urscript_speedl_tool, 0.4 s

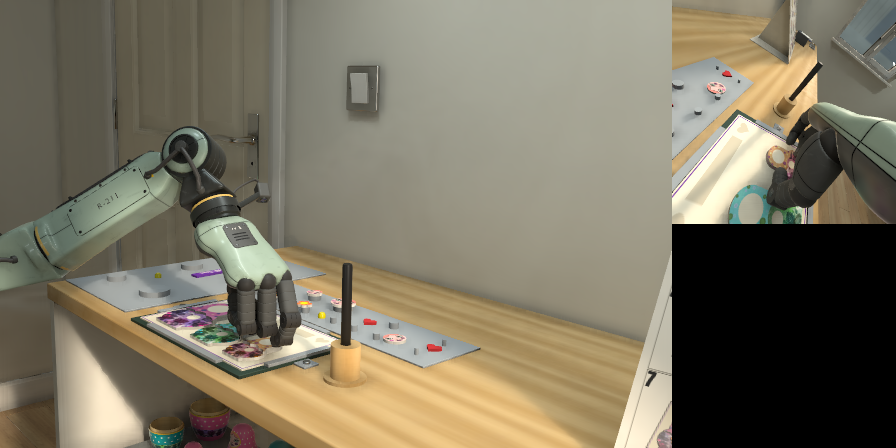R -87 322 913, 5 100 3, 60 -1 -80, 26, tips 21 25 129, 22 88 130, 8 52 89, -13 48 80. Camera 1140, 0 18 98, 100 -3 0

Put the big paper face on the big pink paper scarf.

speedl(in_tool([0.032, -0.015, -0.032, 0.00, -0.01, -0.01]), a=5)
rq_move(196)
set_thumb([0.000, 0.000, 0.000])
set_index([0.000, 0.000, 0.000])
set_middle([0.000, 0.000, 0.000])
set_ring([0.000, 0.000, 0.000])
